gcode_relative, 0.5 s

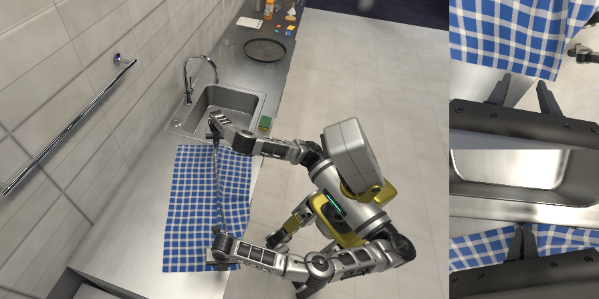R 298 -606 20, 0 0 -100, -90 44 0, 3. L 555 -36 67, 0 0 -100, -91 42 0, 48. Camera 699 195 1096, -31 -54 -78, -89 46 3

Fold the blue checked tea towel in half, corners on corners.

T1 G91 G1 X0.0 Y0.0 Z0.0 A0.0 B0.0 C0.0 S5.2
T2 G91 G1 X1.9 Y-3.5 Z-37.8 A0.0 B0.1 C-0.6 S47.5
